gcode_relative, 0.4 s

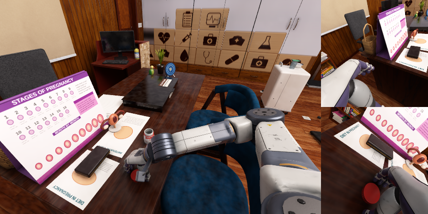R 465 -167 774, 0 0 -100, 88 48 0, 71, tips 15 4 124, 21 90 126, 4 90 125, -12 90 122, -27 92 108. L 390 350 968, 6 -46 -89, -99 5 -9, 96, tips 15 12 123, 21 -106 124, 4 -106 125, -13 -107 122, -28 -104 102. Head -34 32. Camera 124 -49 1314, 70 -47 -54, -55 -83 0

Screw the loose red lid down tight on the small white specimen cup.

T1 G91 G1 X0.0 Y0.0 Z0.0 A0.0 B0.0 C0.0 S57.7
T1 M100 (thumb) -0.1 8.3 0.0
T1 M100 (index) 0.0 -7.3 -0.2
T1 M100 (middle) 0.0 -6.5 -0.3
T1 M100 (ring) 0.1 -7.3 0.0
T1 M100 (little) -0.1 -7.8 0.8
